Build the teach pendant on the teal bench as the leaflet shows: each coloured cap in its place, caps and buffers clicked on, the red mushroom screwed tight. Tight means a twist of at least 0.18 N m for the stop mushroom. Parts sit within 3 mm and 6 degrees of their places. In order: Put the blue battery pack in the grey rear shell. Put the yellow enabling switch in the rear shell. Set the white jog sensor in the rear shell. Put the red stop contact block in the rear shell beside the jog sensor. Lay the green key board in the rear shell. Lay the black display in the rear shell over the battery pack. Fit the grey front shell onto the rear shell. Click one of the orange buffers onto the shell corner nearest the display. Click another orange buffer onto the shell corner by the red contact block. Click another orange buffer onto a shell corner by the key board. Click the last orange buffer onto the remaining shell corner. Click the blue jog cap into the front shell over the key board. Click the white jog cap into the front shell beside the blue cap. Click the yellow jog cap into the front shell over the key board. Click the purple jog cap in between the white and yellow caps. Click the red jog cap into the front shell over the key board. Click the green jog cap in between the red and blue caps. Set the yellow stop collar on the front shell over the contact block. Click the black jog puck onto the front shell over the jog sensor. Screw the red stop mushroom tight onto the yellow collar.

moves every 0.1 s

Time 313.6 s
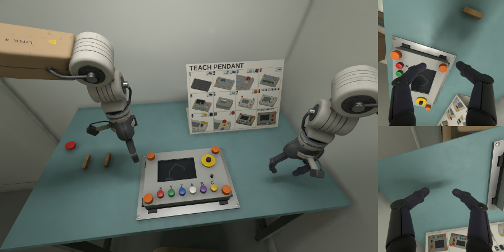C546 R581621316500600499402500520047t500468646i500532646e615529283 L455611328500600499455501589061t500539646i500462647e413520302

R546502523501525499500
R546502524501526499500
R545502524501526499500
R547503524501526499500
R547503524501526499500
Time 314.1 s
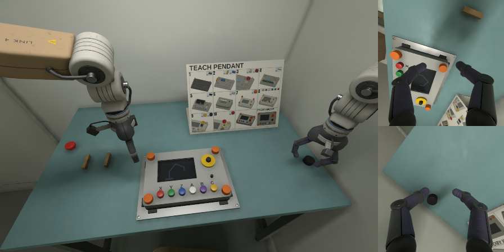C546 R606624329500600499422500563047t500468646i500532646e619533281 L455611328500600499455501589061t500539646i500462647e413520302

R542502523501524499500
R532501517501518499500
R521499512501512499500
R510498506501506499500
R501498501501502499500
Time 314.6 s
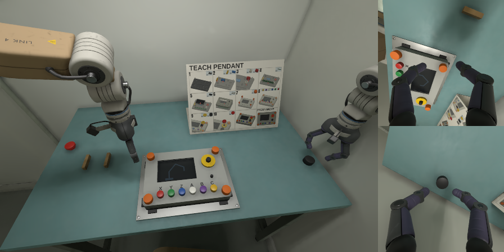C546 R619624337500600500440500580047t500468646i500532646e613536285 L455611328500600499455501589061t500539646i500462647e413520302

hold
hold
R499498499
hold
R498504499
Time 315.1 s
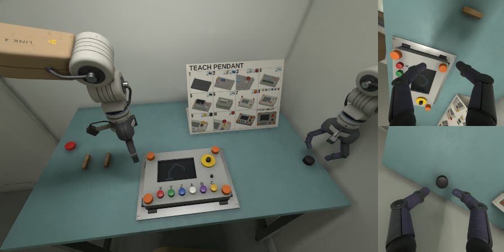C546 R619625337500600500440500580047t500468646i500532646e613536285 L455611328500600499455501589061t500539646i500462647e413520302

R498513499
R499520499
R499524500
R498523500
R499518499
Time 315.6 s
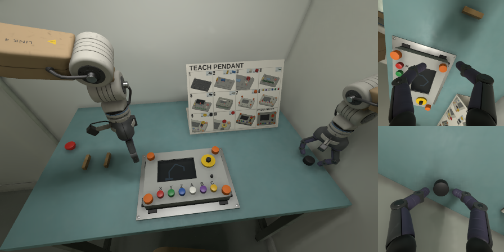C546 R619636337500600500440500580047t500468646i500532646e610543287 L455611328500600499455501589061t500539646i500462647e413520302

R499511498
hold
hold
hold
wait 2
R497497497
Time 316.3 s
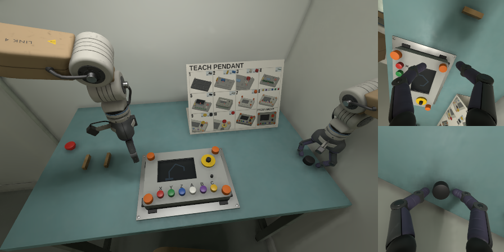C546 R619638338500600500440500580047t500468646i500532646e610546288 L455611328500600499455501589061t500539646i500462647e413520302

hold
hold
hold
Rt500504500i500495500
R499499498
Rt500504500i500495500
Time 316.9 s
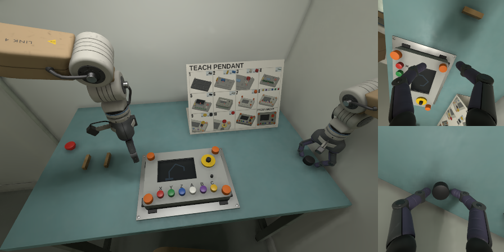C546 R619638338500600500440500580040t500471646i500528646e610546288 L455611328500600499455501589061t500539646i500462647e413520302

Rt500504500i500495500
Rt500504500i500495500
Rt500504500i500495500
Rt500500501i500499500
Rt500502500i500495499
R498494497t500503499
R496486497t500504499i500494499e501490501
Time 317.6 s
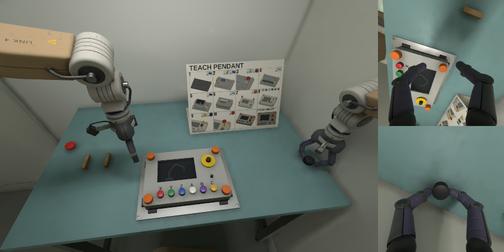C546 R619638337500600500440500580033t500474646i500524647e610545287 L455611328500600499455501589061t500539646i500462647e413520302

R487481495500499500500t500504499e504485499
R471480491500497500500e506484496
R457483489500496500500
R450487488500495500500
R447491487499495501500
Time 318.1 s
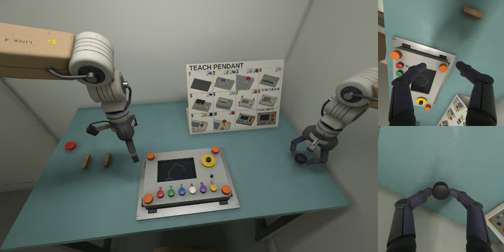C546 R603630334501600501436500577032t500475646i500524647e614538285 L455611328500600499455501589061t500539646i500462647e413520302

R447491487499495501500
R447491487499495500500e484491511
R446491487500494500500e477487513
R447491487500494500500
R446491487500494501500
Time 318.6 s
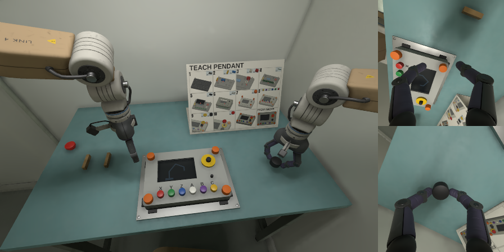C546 R575626328501600501429500570032t500475646i500524647e606533290 L455611328500600499455501589061t500539646i500462647e413519302

R447492487499495501500e468492514
R447492487499495501500e466488513
R448491487500495500500
R448491487500495500500
R448491487500494501500
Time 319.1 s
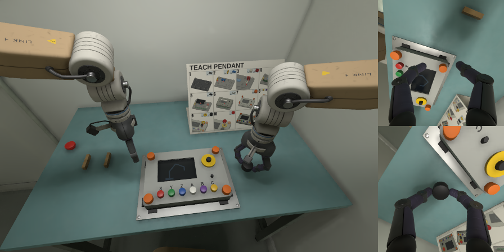C546 R547622321501600500422501563032t500475646i500524647e589529296 L455610328500600499455501589061t500539646i500462647e414519302

R449492487499494501500e458492506
R450493488499495500500e456491504
R453495489500495500500e458497502
R462499490e465501500
R479504494500498501500
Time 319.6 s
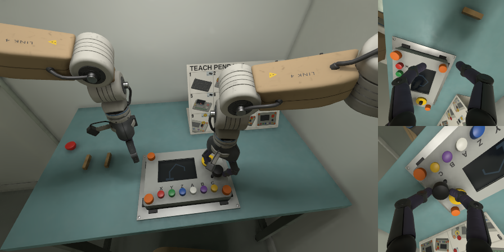C546 R523620315501600500417501556032t500475646i500524647e568527298 L455611328500600499455501589061t500539646i500462647e414520302

R493506497
hold
R501500499
hold
hold
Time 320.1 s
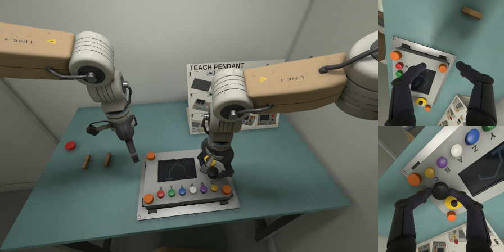C546 R520622315500600500417500555032t500475646i500524647e566528298 L455611328500600499455501589061t500539646i500462647e414519302

hold
hold
R503499499
R503500499
hold
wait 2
